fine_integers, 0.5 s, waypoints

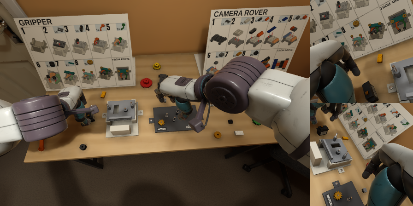R 694 -202 149, -1 0 -100, 71 70 0, 45, tips 20 13 151, 21 103 152, 8 54 93. L 700 116 85, 2 0 -100, -92 -38 -2, 40, tips 22 -16 149, 22 -99 147, 8 -55 93. Base. Camera 456 -154 601, 49 1 -87, 3 -100 0
69373,-20181,14916,-12076,-28920,-7,4463,1991,1348,15127,2141,10275,15236,814,5427,9289,70038,11592,8508,-25994,17341,-252,4044,2186,-1572,14889,2202,-9853,14723,839,-5457,9303,0,0,0

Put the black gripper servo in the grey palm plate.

69405,-20189,14914,-12075,-28920,-5,4383,2028,1322,15101,2146,10253,15247,835,5427,9318,71137,12119,3867,-25919,17455,-253,2892,2384,-2506,13299,2430,-8907,13489,840,-5423,9301,1,0,0
